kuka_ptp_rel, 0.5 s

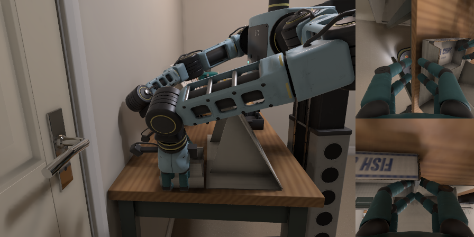R joints 70 -8 -92 49 -71 97 -29, 359 77 40, -63 3 -77, -5 -100 0, 2, tips 18 -8 129, 19 10 130, -19 6 130, -19 -5 129. L joints 61 83 -80 106 -69 67 -84, 389 310 57, -7 -48 -88, -12 -87 48, 11, tips 19 14 131, 19 -14 131, -19 -14 131, -19 14 131. Torso joints 705. Base. Camera 390 858 359, -1 -96 -27, -100 2 -4

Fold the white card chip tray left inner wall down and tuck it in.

R: PTP_REL {A1 0.05, A2 0.06, A3 0.04, A4 0.07, A5 0.04, A6 0.05, A7 0.01}
R: GRIP(0.0)
L: PTP_REL {A1 9.22, A2 -11.20, A3 -5.68, A4 3.73, A5 -11.15, A6 10.87, A7 22.30}
L: GRIP(11.2)
